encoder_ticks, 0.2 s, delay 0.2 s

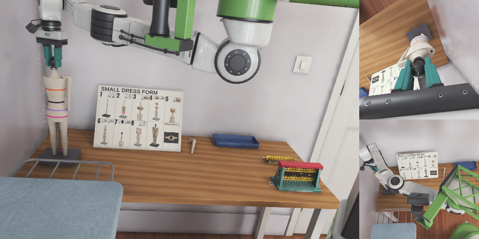R joints -25 96 86 49 88 97 -137, 1019 80 420, 0 0 -100, 92 39 0, 26. Torso joints 461. Base. Camera 48 711 683, 48 -79 -38, -82 -56 10
1765,3140,3027,2605,3050,3153,486,26,461,0,0,2048

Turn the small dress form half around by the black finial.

1766,3140,3028,2603,3051,3153,576,0,461,0,0,2048
